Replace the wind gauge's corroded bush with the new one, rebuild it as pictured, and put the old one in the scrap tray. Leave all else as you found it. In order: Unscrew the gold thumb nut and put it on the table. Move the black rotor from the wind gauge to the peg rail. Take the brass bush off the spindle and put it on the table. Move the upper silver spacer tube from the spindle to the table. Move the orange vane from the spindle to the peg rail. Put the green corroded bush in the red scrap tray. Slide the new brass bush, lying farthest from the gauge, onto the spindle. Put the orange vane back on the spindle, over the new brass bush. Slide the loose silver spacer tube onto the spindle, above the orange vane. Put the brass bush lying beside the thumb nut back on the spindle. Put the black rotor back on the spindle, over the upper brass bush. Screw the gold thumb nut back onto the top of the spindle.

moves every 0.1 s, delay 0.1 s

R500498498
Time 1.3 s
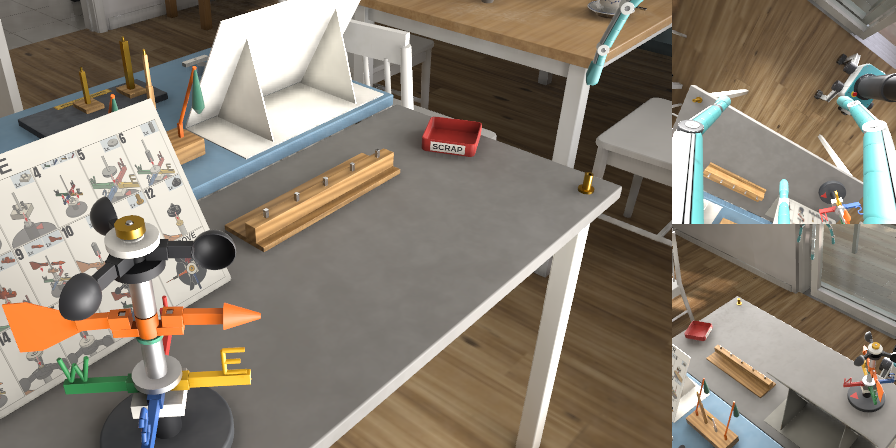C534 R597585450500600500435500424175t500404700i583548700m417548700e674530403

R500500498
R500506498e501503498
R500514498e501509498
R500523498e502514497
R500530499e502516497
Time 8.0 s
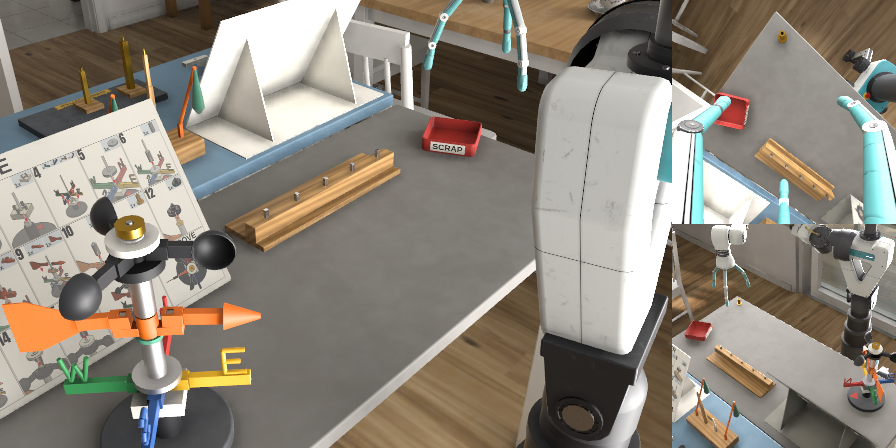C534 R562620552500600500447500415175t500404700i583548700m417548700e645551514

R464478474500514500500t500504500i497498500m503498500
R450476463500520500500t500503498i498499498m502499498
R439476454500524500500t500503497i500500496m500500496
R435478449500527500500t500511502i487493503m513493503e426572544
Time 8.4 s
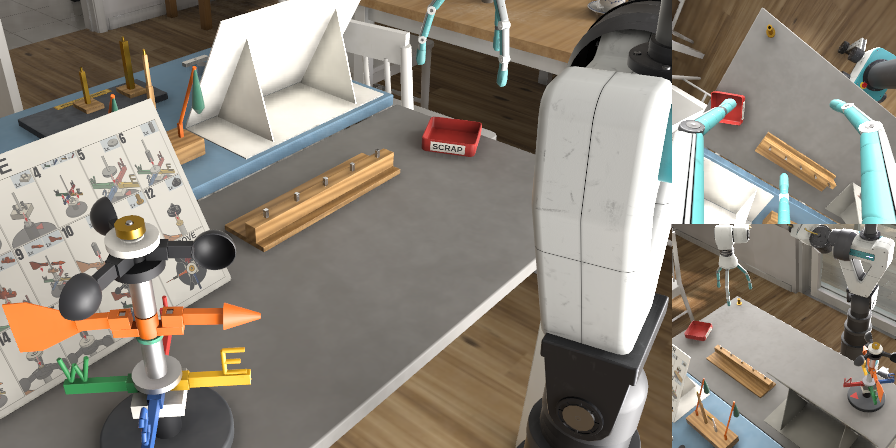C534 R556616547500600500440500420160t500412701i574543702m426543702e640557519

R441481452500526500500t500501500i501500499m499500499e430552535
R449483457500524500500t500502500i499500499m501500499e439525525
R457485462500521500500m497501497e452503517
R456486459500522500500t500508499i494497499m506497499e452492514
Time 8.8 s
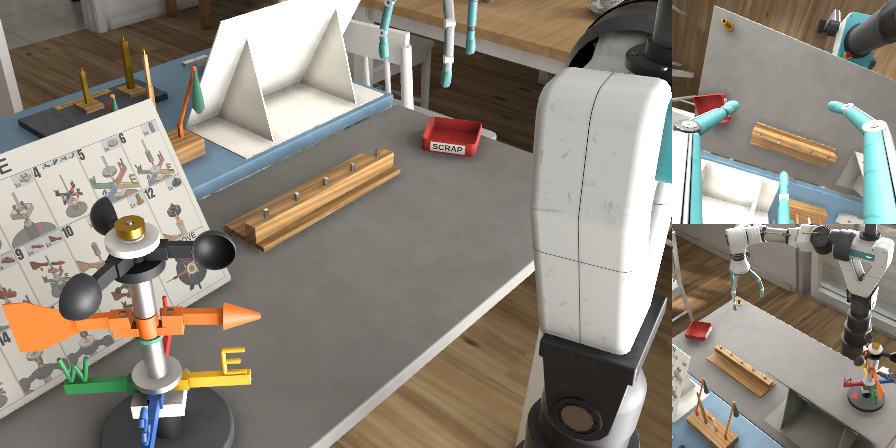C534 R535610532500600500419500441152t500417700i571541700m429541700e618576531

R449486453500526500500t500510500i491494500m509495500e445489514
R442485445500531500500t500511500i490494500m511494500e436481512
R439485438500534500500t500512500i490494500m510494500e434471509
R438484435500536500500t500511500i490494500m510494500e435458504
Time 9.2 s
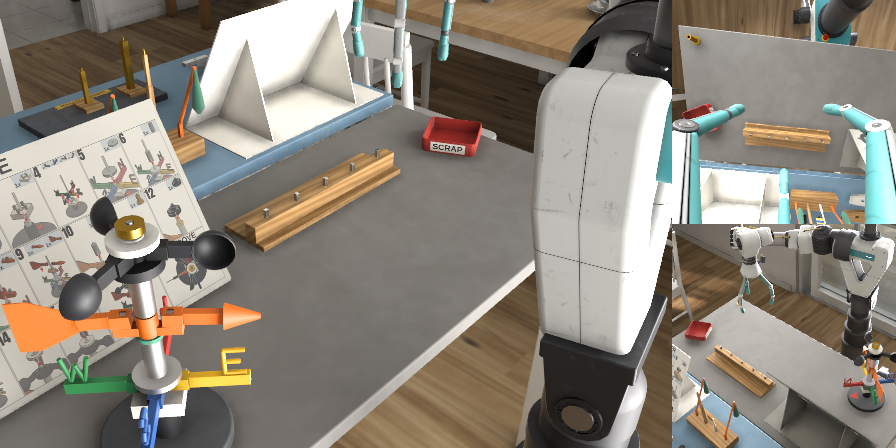C534 R520606518500600500407500464130t500428700i562536700m438536699e600573535

R440485432500537501500t500511500i490494500m510494500e439447498
R442485432500538501500t500511500i490494500m511494500e438447493
R443486431500539501500t500511500i490495500m510494500e435454487
R445487430499539501500t500511500i490494500m511494500e433463483
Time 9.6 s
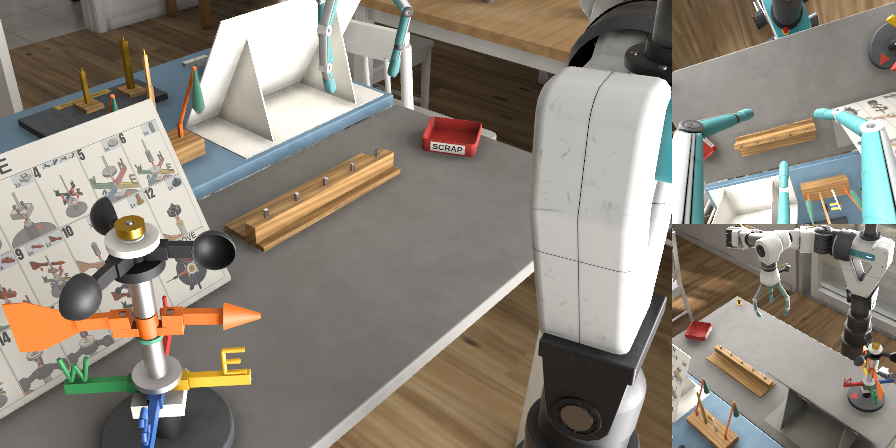C534 R504602501501600500400501496104t500441700i550529700m450529699e579559536

R446487428499538501500t500506499i497498500m502498500
R448488426499538501500t500516498i480488497m520488497
R450488424500538501500t500502500i498499500m502499500
R451489423500537501500t500504493i497498493m504498491
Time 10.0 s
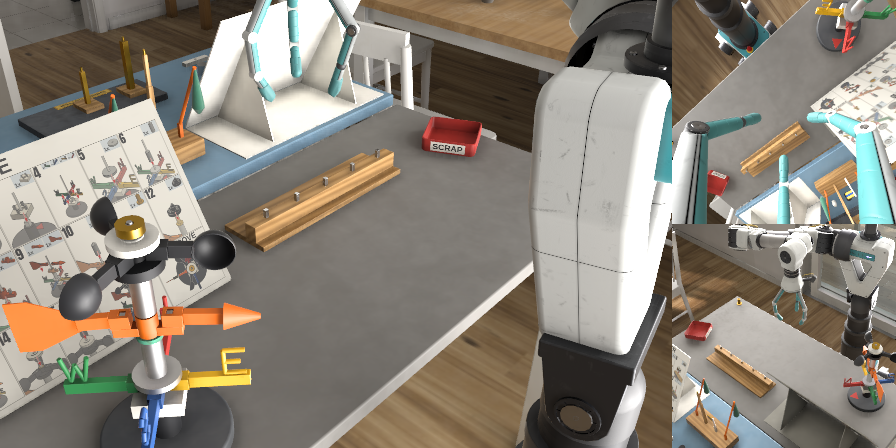C534 R487598480501600500407500536080t500454699i541523700m459523699e556547529

R453490422500537501500t500505478i499499479m502499477e436473457
R454491421500536501500t500512470i491495470m508495471e439474452
R456492420500535501500t500509486i493496490m506497492e443475448
R458493419500534501500t500514494i484491493m515492493e446476443
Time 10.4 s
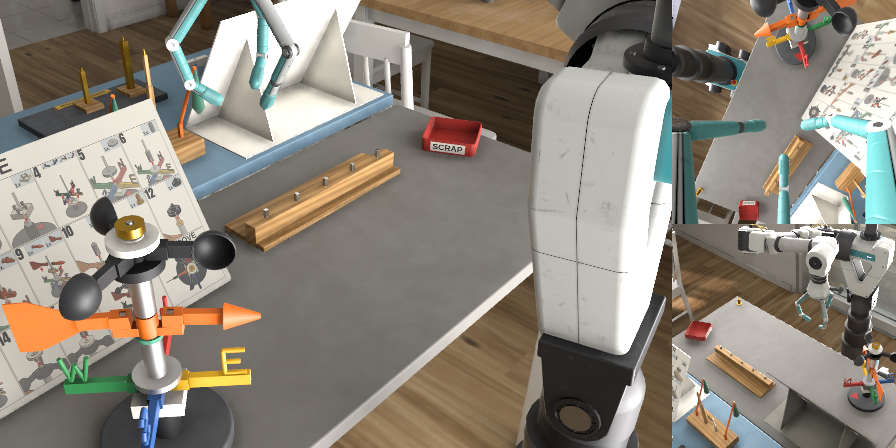C534 R472595457501600500428500569054t500465683i529517684m472516682e535539515

R460494418500532501500t500501496i499500495m501500495e450479440
R462495418499531501500t500506494i491495492m509495492e454481437
R465497419499529501500t500505497i498499496m502499497
R469501426499525501500t500502500i501500499m499500499
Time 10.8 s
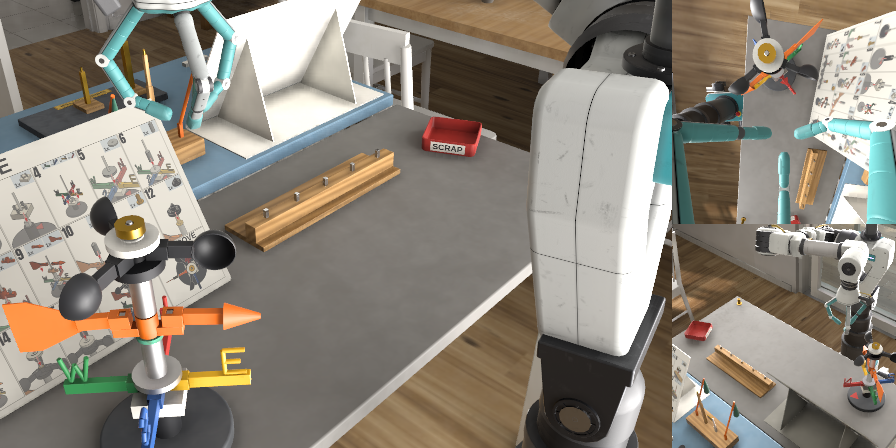C534 R458593429501600501460500592034t500475668i520511669m480512669e518531496

R475504438500520501500t500492500i509505499m491505499
R482506453500514501500t500491500
R489508470500509501500
R495509483500506501500i501501500
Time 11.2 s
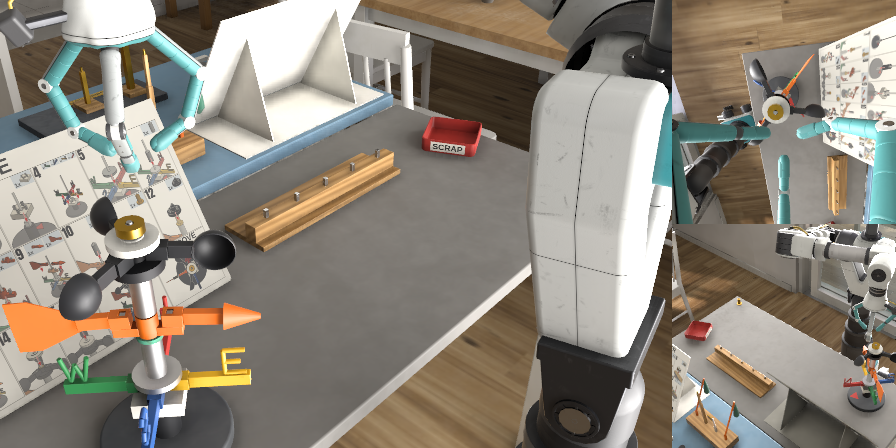C534 R450594410501600500481500598038t500474668i522513668m478513667e508528478

R498509491
hold
hold
R501501499
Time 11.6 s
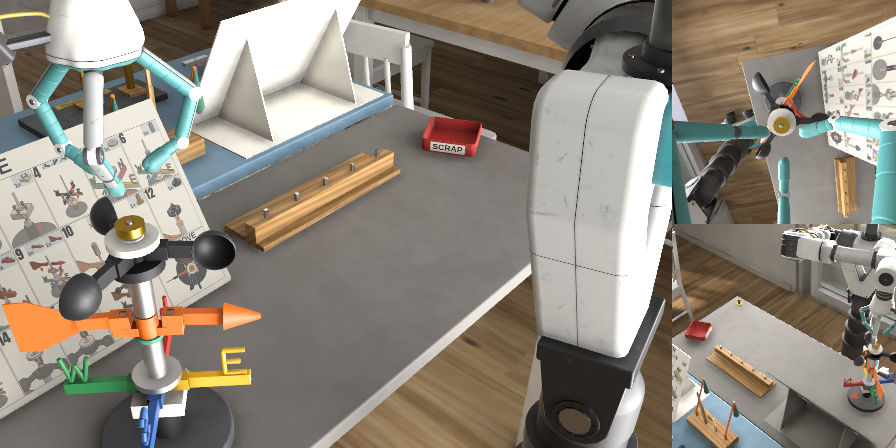C534 R448597405500600500488500599044t500471668i525514667m475515667e506529475

hold
hold
hold
hold
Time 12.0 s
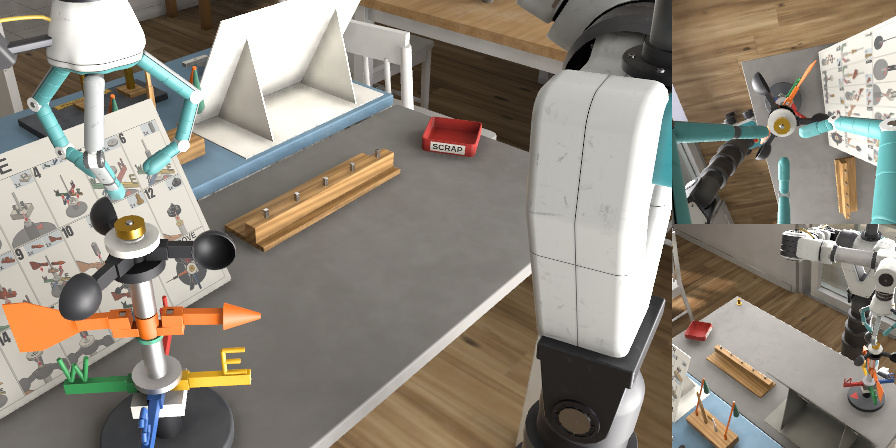C534 R448597405500600500488500599044t500471668i525514667m475515667e506529476

hold
R500499498
R501499497
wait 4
R499512499500510500500
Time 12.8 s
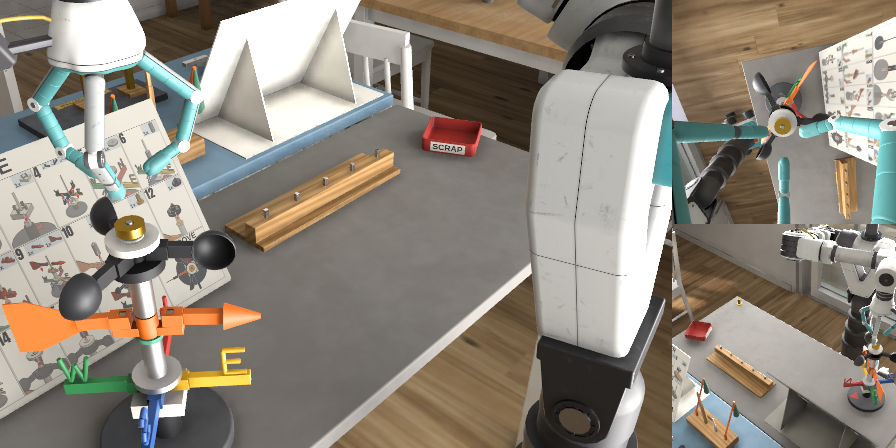C534 R448597404500600500488500599044t500471668i525514667m475515667e506529475

R499525500500519500500
R499536500500521500500
R499537500500516500500e496512504
R500531499e496510502
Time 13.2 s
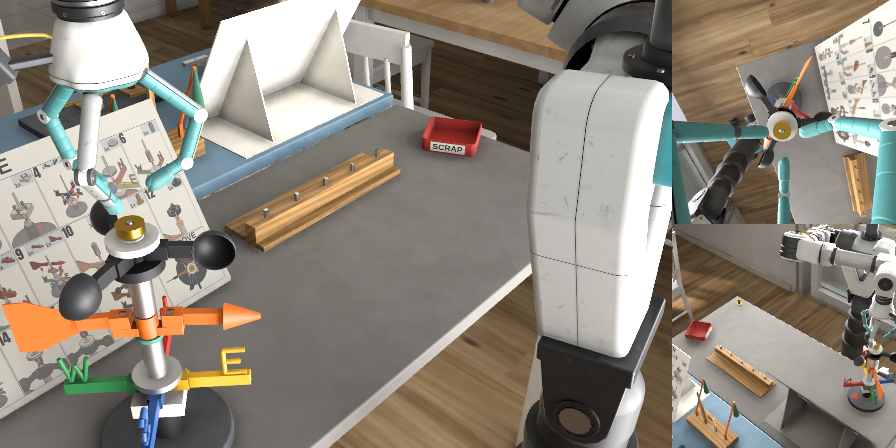C534 R448603405500600500502500600044t500471668i525514667m475515667e506531476

R500522499t500503500i498499500m502499500
Rt500509500i493496500m507496500
Rt500512500i490494500m510494500
R501502498t500507500i490494500m510494500
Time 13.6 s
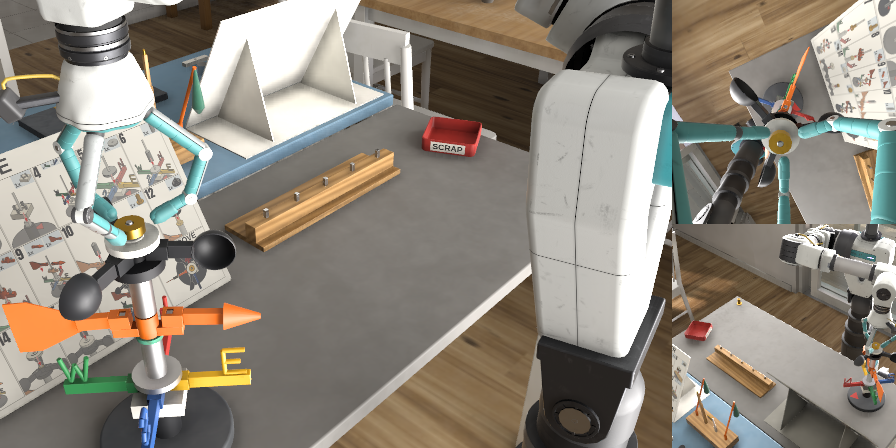C534 R448611405500600500509500600038t500475668i522513667m477513667e505533476

Rt500501498i500500499m500500499
Rt500506495i497498496m505497496
Rt500512492i490494492m511493492
Rt500514491i487492491m514491491
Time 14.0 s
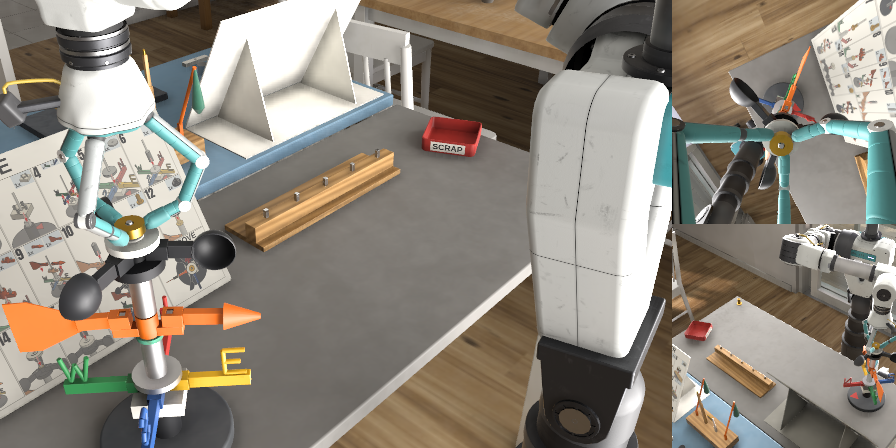C534 R448612405500600500509500600027t500479667i516509667m483510667e505534476

R500499500500499500500t500516493i486492493m515490492
R500499500500493500500t500515493
R500500500500486500500
R500502500500480500500
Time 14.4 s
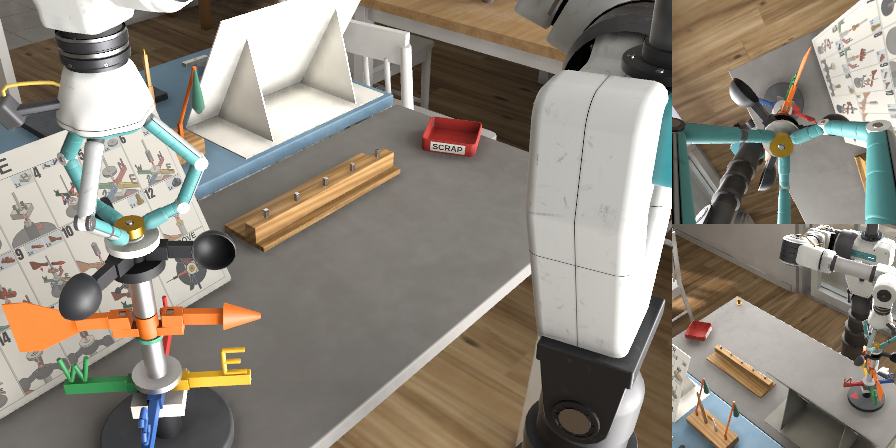C534 R447612404500600500509500600022t500481666i513508664m484510665e504534476

R500502500500477500500
R500502500500475500500
R500502500500475500500i490490493m518493491
R501502500500474500500
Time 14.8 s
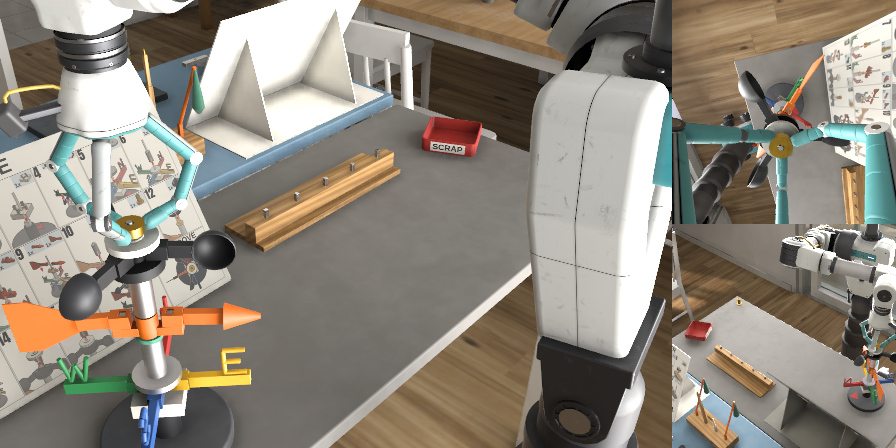C534 R447612404500600500490500599022t500481666i511510664m481507666e504536477

R501502500500474500500t500514493i493489493m520496491
R501502501500474500500
R501501501500473500500t500514494i494488494m523498491
R501501501500471500500t500513494i490493495m519493492e499507503
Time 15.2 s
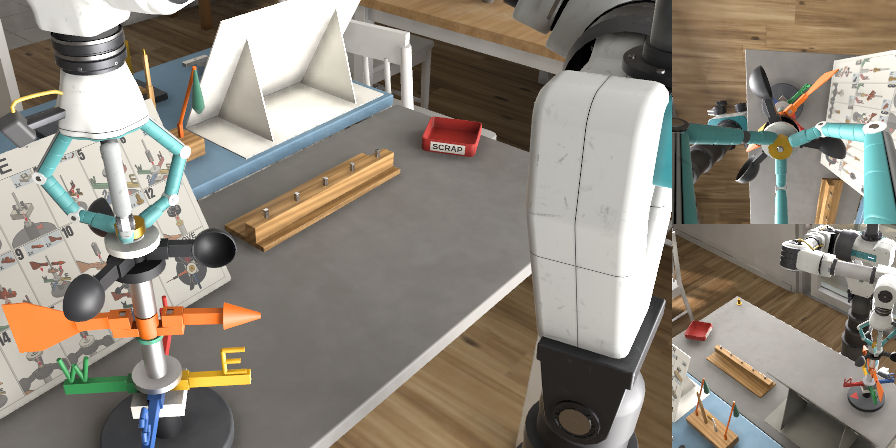C534 R447612404500600500465500594018t500485664i509507663m482506665e503539477

R500501500500468500500m517492492
R500501500500463500500m518492492
R500501500500458500500i488495495
R499501501500453500500
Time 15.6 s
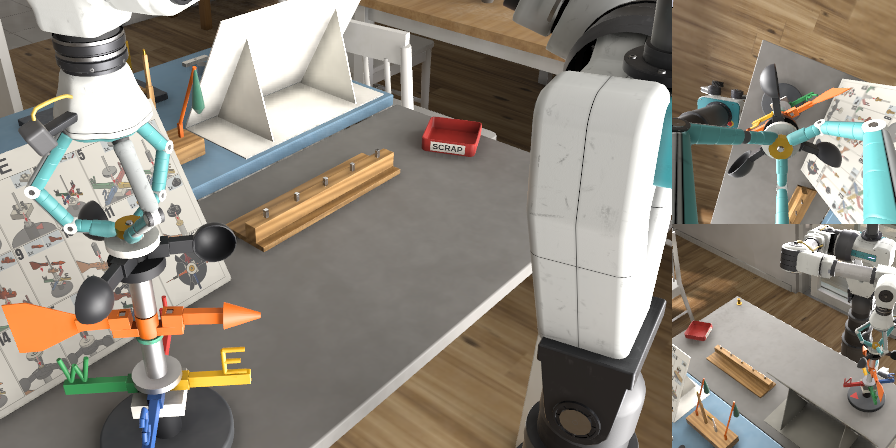C534 R447612403500600501439499579016t500486664i511505662m483507665e502540477

R499501501500452499500m519493491
R499501501500463499500t500513493m520493491
R498500501499477499500t500514493i490495495
hold
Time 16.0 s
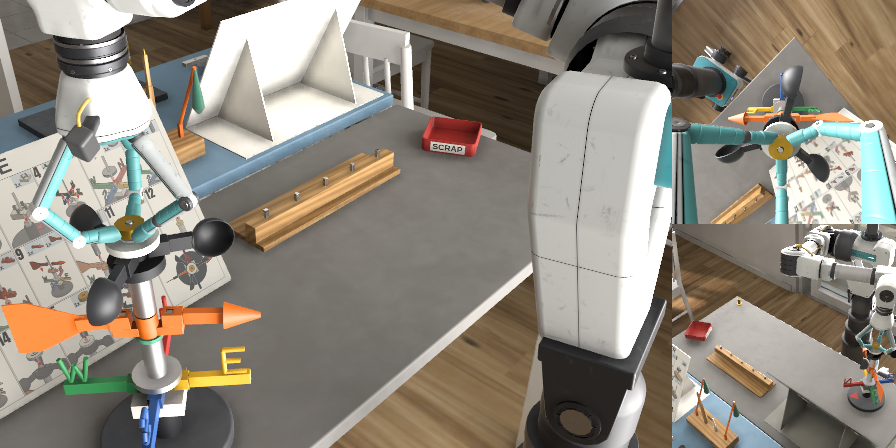C534 R447613403500600501408500539015t500485665i508504662m483506665e501544477

hold
Rm519492491
hold
R497500501500498500500
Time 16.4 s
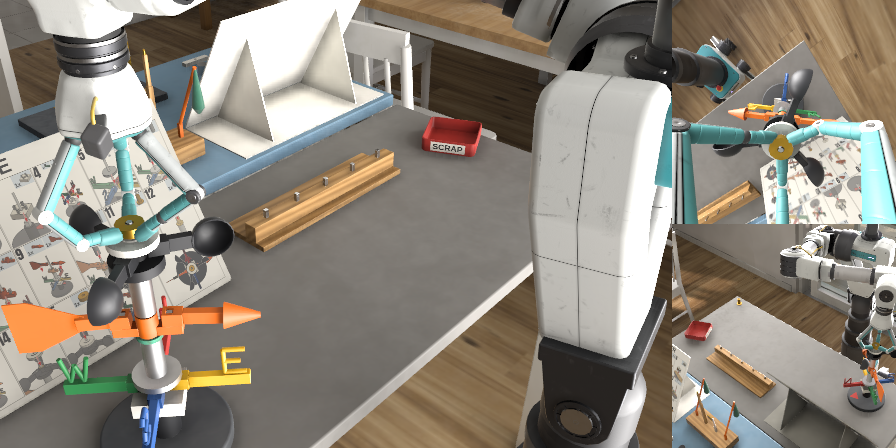C534 R447612403500600500405500530016t500485665i509504663m483507666e501545477

R497501501500488500500
R498501500500475500500e499504500
R498501499500459500500t500514492m519491490
R498501499500447500500
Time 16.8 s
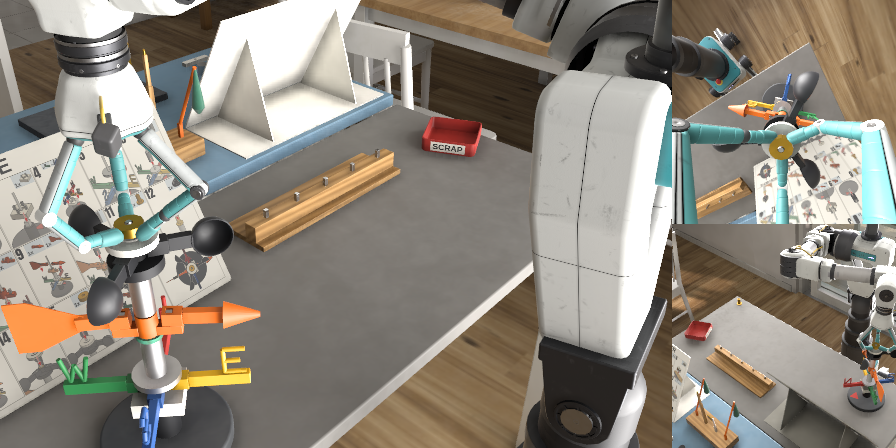C534 R447612403500600500401500517018t500484666i511504664m482508667e501546477

R499500498500435499500
R499499498500426499500i488496494e496516500
R499499497500420499500
R500498497500418499500
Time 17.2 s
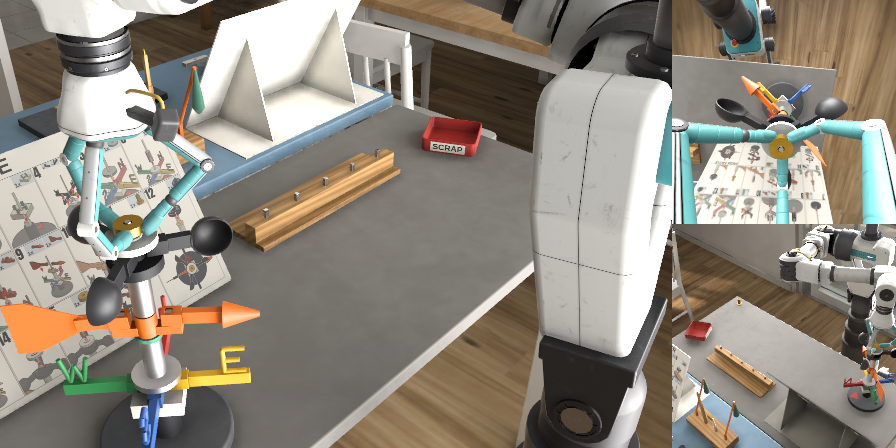C534 R448612403499600500412500452020t500483666i512504664m481509667e500549478

R501498497500417499500t500515492i486496493m519489490e497514500
R501497497500416500500
R501497497500416500500
R502497497501416500500e500503501
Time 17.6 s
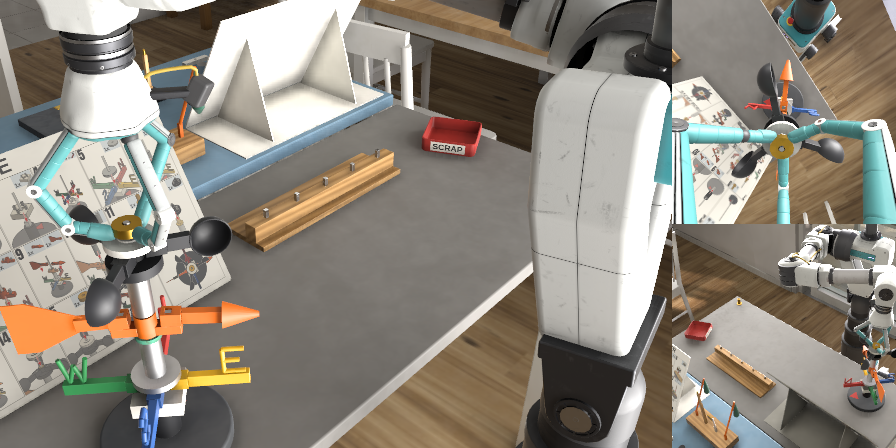C534 R448612403500600499479499402021t500483666i512505665m482509667e499553478

R502498498501416500500e502495502
R502498498501416500500
R501498498501416500500
R501498498501416500500i485497492m518488489e500502501
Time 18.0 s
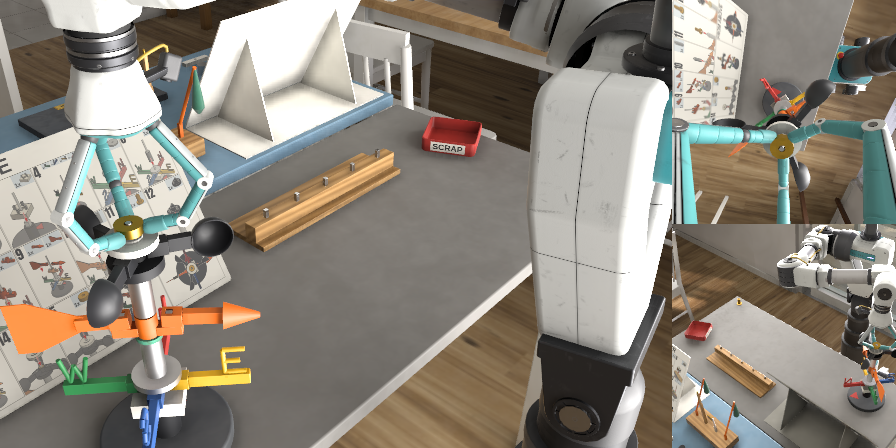C534 R449612404500600499552500415021t500483666i512505665m482510668e499554479

R501497498501416500500e502495502
R501497498501415500500e502495502
R501497498501415500500
R501497498501417500500e499506500
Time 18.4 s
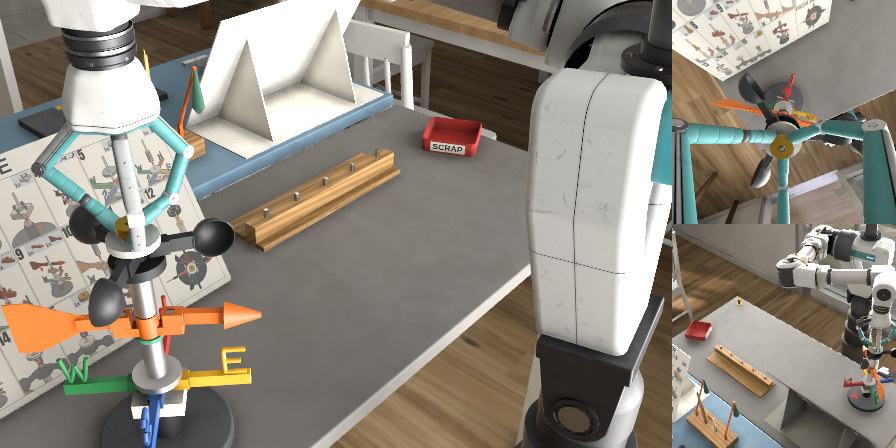C534 R448612405500600500600500496021t500483666i512505665m481509667e499554479

R501496498500426501500
R501496498500439501500t500511495i489498494m514490492
R502496498500459501500t500504498i496499498m505496498
Rt500499500i500500501m500500501
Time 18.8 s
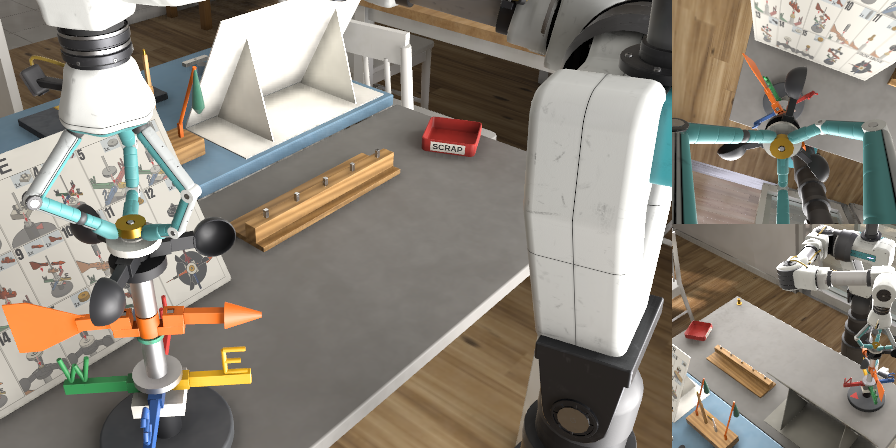C534 R448612405500600499576500565021t500483667i512505665m481509668e499556479

R503496498501489501500t500499499i501501500m500501500
Rt500499499i501502499m499501499
Rt500499499i501502499m498501499
Rt500497499i505504499m495503500
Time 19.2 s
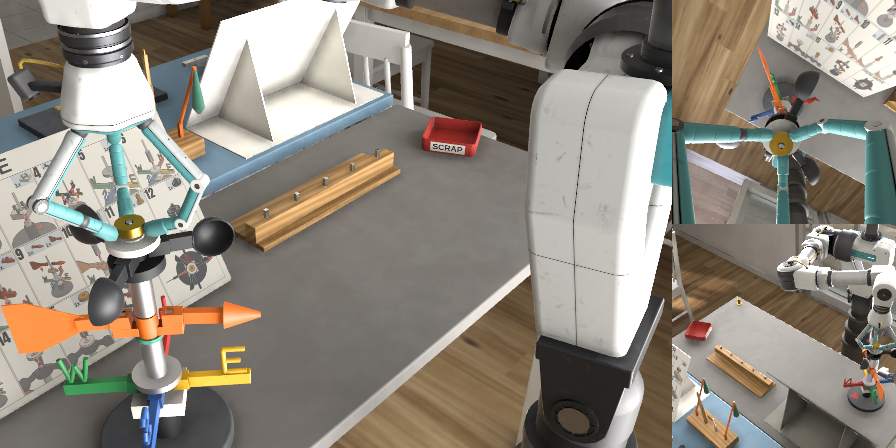C534 R448611405500600500567500575026t500479667i515506666m481510668e499557479

Rt500492500i511508501m494504500
R501499499500500500500t500492500i509507502m497503500
Rt500496501i505504502
R500497499
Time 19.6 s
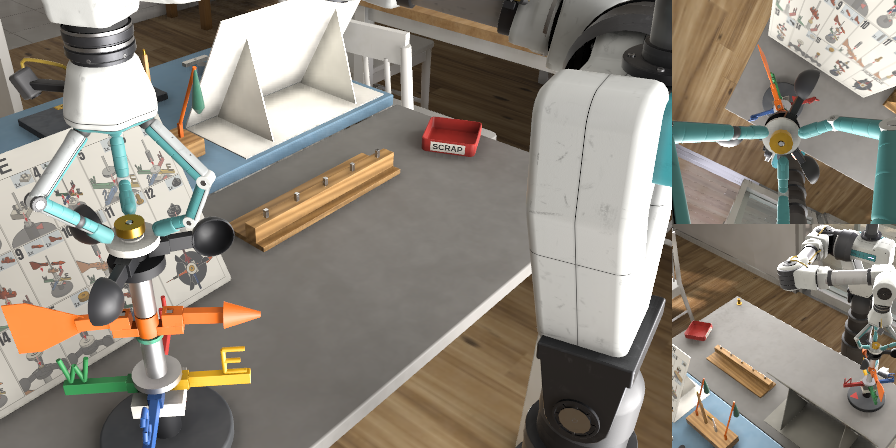C534 R448611405500600500566500575044t500470667i524514667m475513668e499557479

R500485497t500502500
R500471496t500501500m500501500e502475494
R499462495e505462493
R499462495
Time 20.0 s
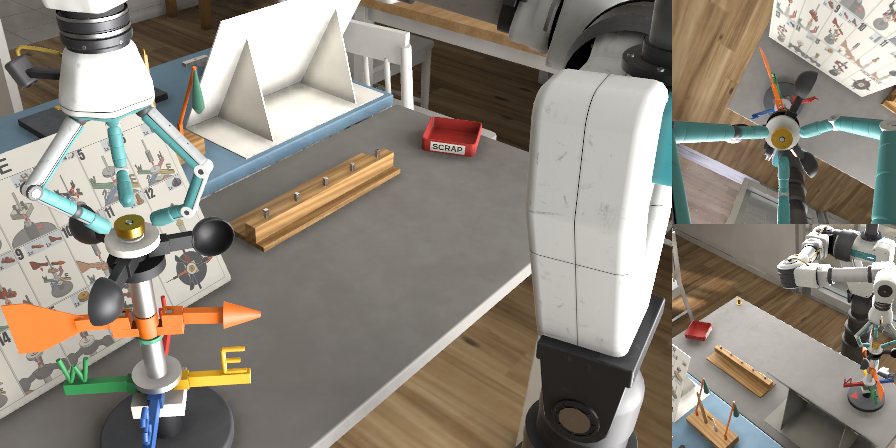C534 R448608404500600500566500575044t500472667i525514667m475514668e499555479

R499472496
hold
R500493498
hold
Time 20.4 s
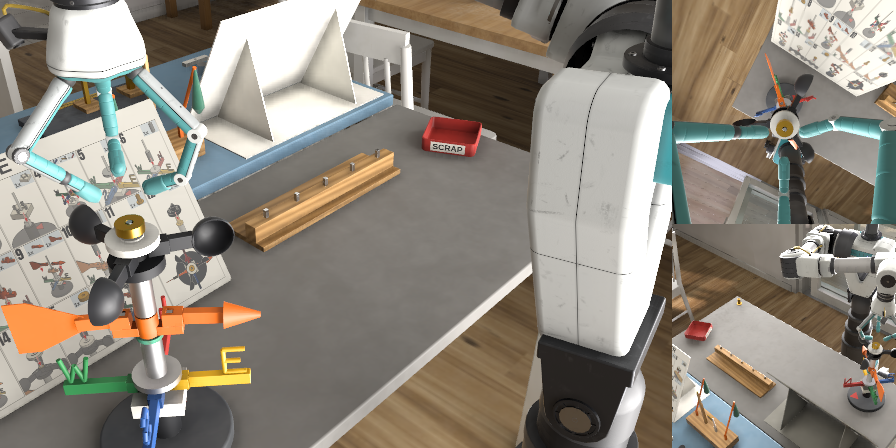C534 R448598404500600500566500575044t500472667i525514667m475514668e500545476

hold
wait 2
Rt500491510i506504510m494504509
Rt500470525i524514525m476514525
Rt500448530i544526530m456525530
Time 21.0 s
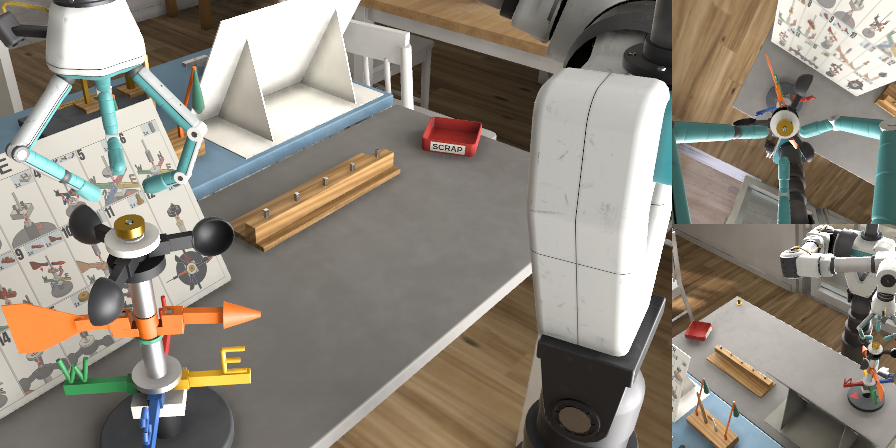C534 R448598403500600500566500575048t500469670i526515670m473516670e500545476

Rt500451519i548527519m452527519
Rt500472507
Rt500485500i513507500m487508500
Rm497502500
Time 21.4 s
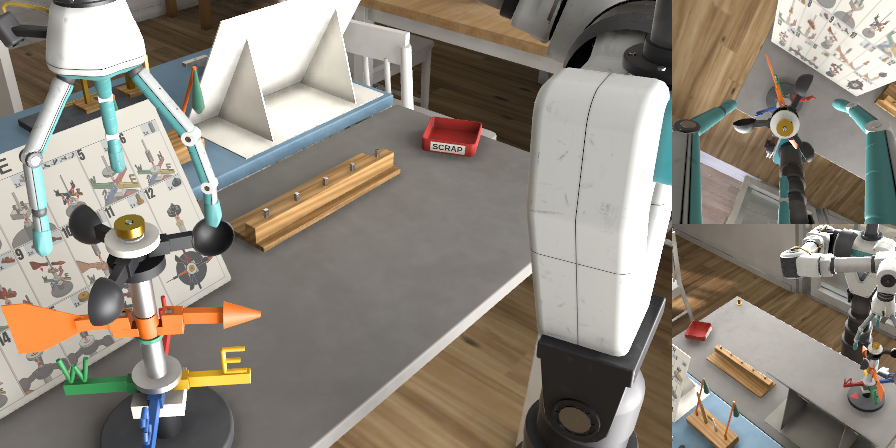C534 R448598403500600500566500575170t500411700i581546700m419546700e500545476

hold
R500499499500502500500t500503500i497499500m503498500
R500499499500516500500t500509500i492496500m508495500
R500499499500533500500t500511500i490494500m510494500e503490500
